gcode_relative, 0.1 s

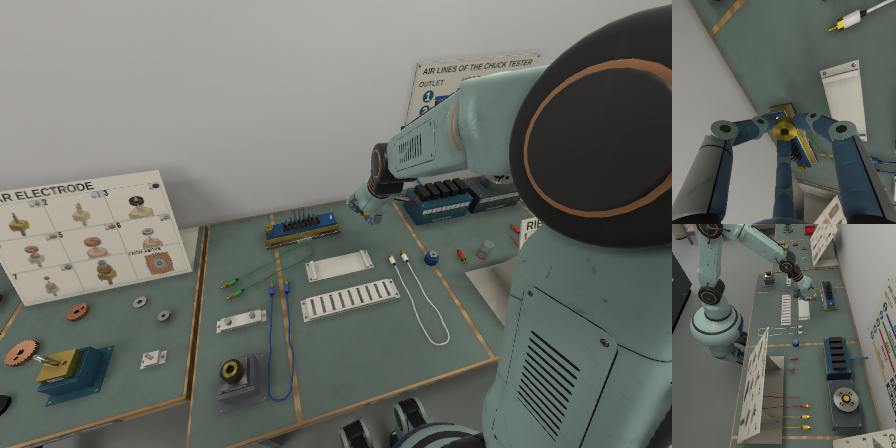R 510 -54 170, 46 -4 -89, -49 82 -28, 22, tips 0 -18 146, 17 10 146, -17 9 146. Base. Camera 50 185 650, 66 -22 -72, -32 -95 0

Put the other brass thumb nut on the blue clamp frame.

G91 G1 X10.5 Y5.1 Z-3.4 A-0.1 B2.2 C2.9 S7.5
